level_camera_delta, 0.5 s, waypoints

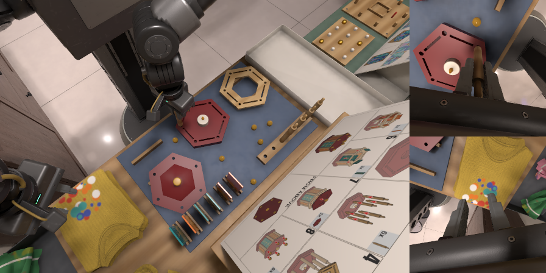R -295 462 38, 0 100 0, -23 0 -97, 31. L -89 577 300, 0 100 0, -79 0 62, 15. Base. Camera 703, -1 93 36, 100 1 0

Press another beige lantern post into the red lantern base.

R500500500 L500513500500500500485 B500500500
